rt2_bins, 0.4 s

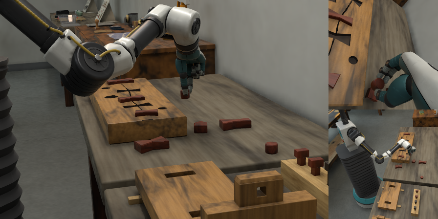R 525 -405 126, 0 0 -100, 92 40 0, 18, tips 14 27 124, 24 62 126, 6 59 125, -10 43 57, -22 42 52. Base. Camera -753 -1164 443, 81 53 -24, 54 -84 -5

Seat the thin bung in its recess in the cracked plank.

0 133 186 116 128 128 152 245 128 127 129 128 129 129 128 128 128 128 128 129 128 127 129 128 128 128
